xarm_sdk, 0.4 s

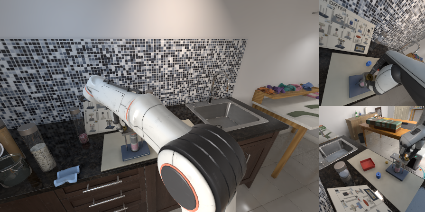R 629 189 195, -2 -1 -100, 85 -53 -1, 10, tips 21 44 176, 22 89 178, 10 62 95, -14 58 85, -30 57 76. Camera 30 136 618, 86 -20 -46, -23 -97 0
arm.set_servo_cartesian([629.0, 189.1, 195.5, -179.5, 1.2, 58.3])
arm.set_gripper_position(61)
arm.move_thumb(20.9, 44.4, 176.0)
arm.move_index(21.6, 89.4, 177.7)
arm.move_middle(9.5, 61.8, 94.9)
arm.move_ring(-13.7, 57.8, 84.6)
arm.move_little(-30.1, 57.3, 76.1)

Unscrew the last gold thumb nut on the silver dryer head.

arm.set_servo_cartesian([629.6, 189.9, 195.9, -179.8, 0.3, 90.6])
arm.set_gripper_position(0)
arm.move_thumb(22.5, 59.9, 171.3)
arm.move_index(23.7, 73.9, 173.2)
arm.move_middle(9.6, 62.7, 89.8)
arm.move_ring(-14.7, 59.1, 79.7)
arm.move_little(-30.1, 58.3, 73.1)
